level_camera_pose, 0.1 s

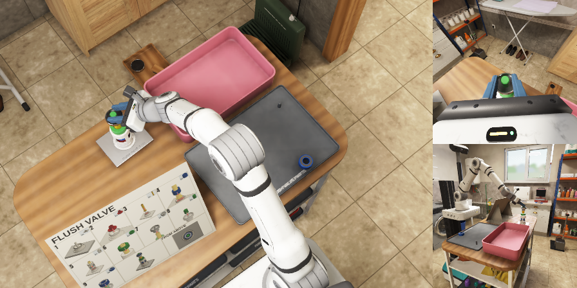R -319 1435 681, -79 58 19, 24 0 97, 30. Base. Camera 1654, -1 93 38, 100 2 0
R420859420421558519524500597030 B500500500

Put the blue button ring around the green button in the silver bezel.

R425856419
